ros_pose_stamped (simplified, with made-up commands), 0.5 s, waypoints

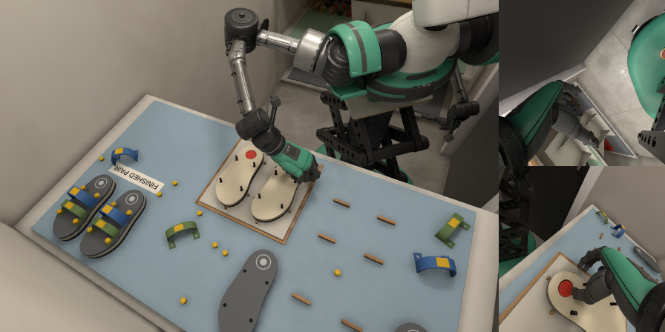R 269 -402 895, -7 5 -100, 58 82 0, 42, tips 14 18 124, 24 75 125, 6 75 126, -10 41 66, -22 39 59. L 12 275 603, -77 -19 -61, -26 -78 57, 96, tips 15 12 123, 21 -106 124, 4 -106 125, -13 -107 122, -28 -104 102. Base. Camera 705 -572 1596, -58 5 -81, 23 97 -10
right_pose: {position: {x: 0.2692, y: -0.4025, z: 0.8953}, orientation: {x: -0.303, y: -0.952, z: -0.011, w: 0.040}}
right_gripper: {position: 0.0423}
right_thumb: {thumb_x: 0.0145, thumb_y: 0.0180, thumb_z: 0.1244}
right_index: {index_x: 0.0237, index_y: 0.0751, index_z: 0.1252}
right_middle: {middle_x: 0.0063, middle_y: 0.0755, middle_z: 0.1257}
right_ring: {ring_x: -0.0103, ring_y: 0.0407, ring_z: 0.0663}
right_little: {little_x: -0.0217, little_y: 0.0390, little_z: 0.0593}
left_pose: {position: {x: 0.0117, y: 0.2754, z: 0.6027}, orientation: {x: 0.863, y: -0.246, z: -0.383, w: 0.220}}
left_gripper: {position: 0.0960}
left_thumb: {thumb_x: 0.0151, thumb_y: 0.0120, thumb_z: 0.1231}
left_index: {index_x: 0.0211, index_y: -0.1057, index_z: 0.1242}
left_middle: {middle_x: 0.0040, middle_y: -0.1062, middle_z: 0.1253}
left_ring: {ring_x: -0.0125, ring_y: -0.1069, ring_z: 0.1215}
left_little: {little_x: -0.0281, little_y: -0.1044, little_z: 0.1022}
base: {forward: 0.0000, left: 0.0000, turn_left: 0.000}

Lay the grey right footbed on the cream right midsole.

right_pose: {position: {x: 0.2705, y: -0.4050, z: 0.9118}, orientation: {x: -0.303, y: -0.952, z: -0.011, w: 0.040}}
right_gripper: {position: 0.0424}
right_thumb: {thumb_x: 0.0146, thumb_y: 0.0178, thumb_z: 0.1244}
right_index: {index_x: 0.0237, index_y: 0.0749, index_z: 0.1252}
right_middle: {middle_x: 0.0063, middle_y: 0.0755, middle_z: 0.1258}
right_ring: {ring_x: -0.0103, ring_y: 0.0407, ring_z: 0.0664}
right_little: {little_x: -0.0216, little_y: 0.0391, little_z: 0.0593}
left_pose: {position: {x: 0.0118, y: 0.2754, z: 0.6029}, orientation: {x: 0.863, y: -0.246, z: -0.383, w: 0.220}}
base: {forward: 0.0001, left: 0.0000, turn_left: 0.000}
